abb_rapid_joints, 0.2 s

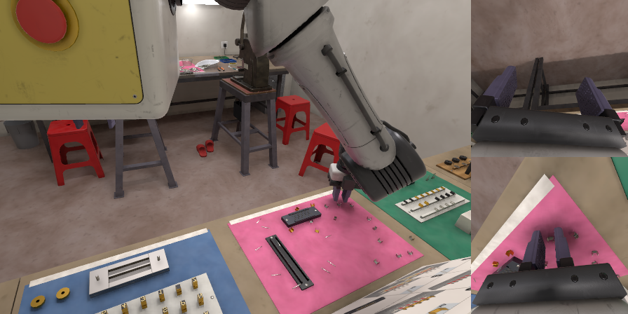R joints -11 41 11 71 44 -72 -6, 289 -611 29, 0 0 -100, -26 -97 0, 18. L joints 34 22 -40 85 37 -100 35, 537 187 182, 0 0 -100, 0 -100 0, 94. Torso joints 548. Base. Camera -339 -189 554, 86 -11 -51, -10 -99 3
T_ROB_R: MoveAbsJ [-11.3,40.7,10.7,71.5,44.3,-72.4,-6.0], vmax, fine, tool0;
T_ROB_R: g_MoveTo 18.2;
T_ROB_L: MoveAbsJ [34.1,22.0,-39.7,85.5,37.3,-99.9,34.7], vmax, fine, tool0;
T_ROB_L: g_MoveTo 94.0;
Set_torso [547.6];
Set_base [0.0,0.0,0.0];

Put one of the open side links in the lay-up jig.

T_ROB_R: MoveAbsJ [-10.6,40.3,10.1,70.2,44.0,-71.6,-6.4], vmax, fine, tool0;
